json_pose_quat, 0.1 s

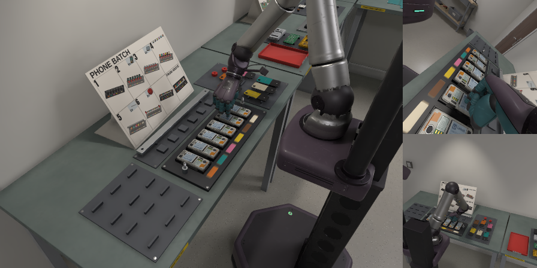R 393 -7 29, 0 0 -100, 0 100 0, 0, tips 21 44 80, 18 48 125, 6 44 74, -10 40 66, -22 39 60. Camera 5 819 737, 39 -64 -67, -85 -52 0
{"arm": {"position": [0.393, -0.007, 0.029], "rotation": [0.002, -0.001, 1.000, 0.001], "gripper": 0.000, "thumb": [0.021, 0.044, 0.080], "index": [0.018, 0.048, 0.125], "middle": [0.006, 0.044, 0.074], "ring": [-0.010, 0.040, 0.066], "little": [-0.022, 0.039, 0.060]}}

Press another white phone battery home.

{"arm": {"position": [0.393, -0.007, 0.024], "rotation": [0.002, -0.001, 1.000, 0.000], "thumb": [0.021, 0.045, 0.080]}}
